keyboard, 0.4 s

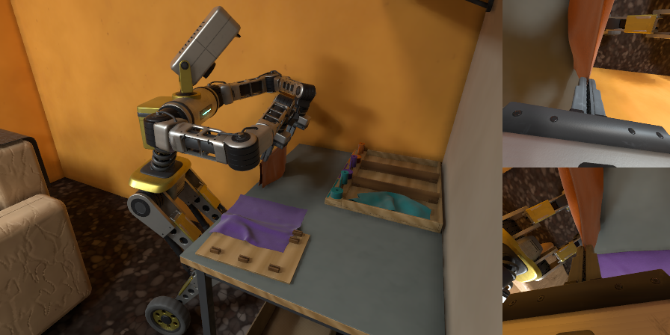R 45 453 1019, -27 95 14, 83 31 -46, 2. L 147 452 1207, -28 95 15, -84 -31 45, 3. Base. Camera 1321, 0 44 90, 100 1 0

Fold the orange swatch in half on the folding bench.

R> f13 x2 L> f13 z3
